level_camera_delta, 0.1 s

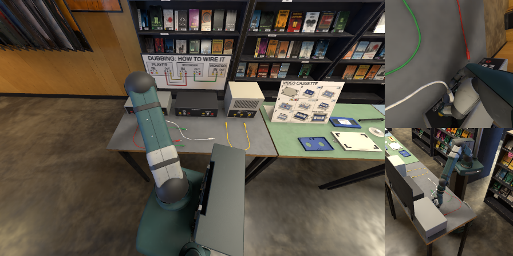R -262 717 695, 44 74 51, -87 49 4, 12, tips 17 27 107, 17 66 108, 7 43 74. Base. Head -75 52. Camera 750, 0 78 62, 100 0 0

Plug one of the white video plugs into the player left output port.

R497497499500500500499t500501500i500500500m500500500 B500500500 E501500
